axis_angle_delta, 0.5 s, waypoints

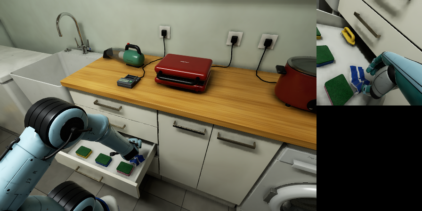R 587 -268 122, 8 -3 -100, 95 -31 8, 42, tips 18 26 148, 25 86 149, 5 86 149, -15 86 144, -33 88 130. Camera -63 -197 1000, 73 -29 -62, -38 -92 -2

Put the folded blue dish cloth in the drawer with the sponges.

position: -0.6 -5.4 0.0; rotation: -0.33 -0.84 -0.44 22.5; gripper: 4.2; thumb: 0.0 0.0 0.0; index: 0.0 0.0 0.0; little: 0.0 0.0 0.0
